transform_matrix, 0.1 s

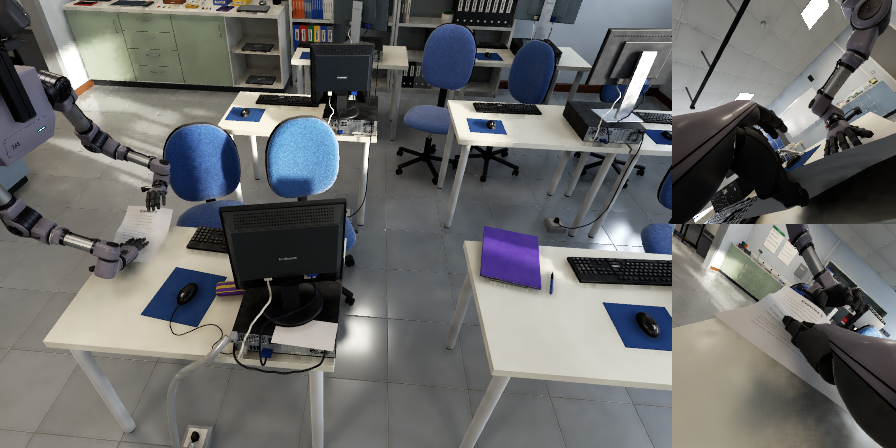R 305 -15 701, -6 38 -92, -13 91 39, 25, tips 55 104 74, 30 142 99, 5 146 110, -20 144 98, -44 122 86. L 335 178 827, 31 -76 -57, -22 53 -82, 83, tips 15 2 125, 25 -96 126, 5 -96 125, -15 -96 122, -38 -94 107. Base. Camera 1368 -1110 1979, -13 76 -64, 98 18 2
right matrix: -0.989 -0.132 -0.061 0.305 -0.145 0.913 0.381 -0.015 0.005 0.386 -0.922 0.701; gripper: 0.025; thumb: 0.055 0.104 0.074; index: 0.030 0.142 0.099; middle: 0.005 0.146 0.110; ring: -0.020 0.144 0.098; little: -0.044 0.122 0.086
left matrix: -0.922 -0.224 0.315 0.335 -0.387 0.528 -0.756 0.178 0.003 -0.819 -0.574 0.827; gripper: 0.083; thumb: 0.015 0.002 0.125; index: 0.025 -0.096 0.126; middle: 0.005 -0.096 0.125; ring: -0.015 -0.096 0.122; little: -0.038 -0.094 0.107
base: 0.000 0.000 0.000

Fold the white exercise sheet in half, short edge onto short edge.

right matrix: -0.989 -0.135 -0.065 0.297 -0.149 0.920 0.363 -0.017 0.011 0.369 -0.929 0.684; gripper: 0.013; thumb: 0.056 0.104 0.074; index: 0.030 0.143 0.098; middle: 0.005 0.142 0.112
left matrix: -0.922 -0.225 0.315 0.336 -0.387 0.529 -0.755 0.178 0.003 -0.818 -0.575 0.827; thumb: 0.015 0.001 0.125; little: -0.038 -0.095 0.107
